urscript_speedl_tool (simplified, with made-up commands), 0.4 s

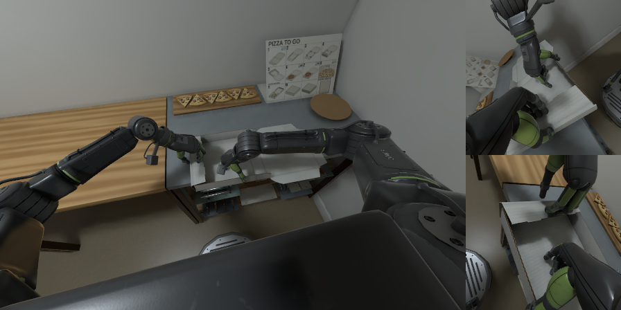R 3 581 298, 20 96 -20, -69 28 67, 63, tips 14 -9 123, 15 96 126, 6 44 75, -10 40 66, -22 39 60. L -156 539 332, -1 100 1, -97 -1 -22, 26, tips 15 -26 125, 21 -66 125, 4 -68 125, -12 -69 122, -28 -70 109. Base. Head -13 56. Camera 1432, 0 83 55, 100 0 0

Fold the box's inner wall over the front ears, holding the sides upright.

right: speedl(in_tool([-0.001, 0.000, 0.002, -0.01, 0.00, 0.01]), a=5)
right: rq_move(93)
right: set_thumb([0.000, 0.000, 0.000])
right: set_index([0.000, 0.000, 0.000])
right: set_middle([0.000, 0.000, 0.000])
right: set_ring([0.000, 0.000, 0.000])
right: set_little([0.000, 0.000, 0.000])
left: speedl(in_tool([0.002, 0.000, 0.017, 0.00, 0.00, 0.00]), a=5)
left: rq_move(185)
left: set_thumb([0.000, 0.000, 0.000])
left: set_index([0.000, -0.003, 0.000])
left: set_middle([0.000, 0.000, 0.000])
left: set_ring([0.000, 0.000, 0.000])
left: set_little([0.000, 0.000, 0.000])
set_base([0.000, 0.000, 0.000])
set_head([0.00, 0.00])
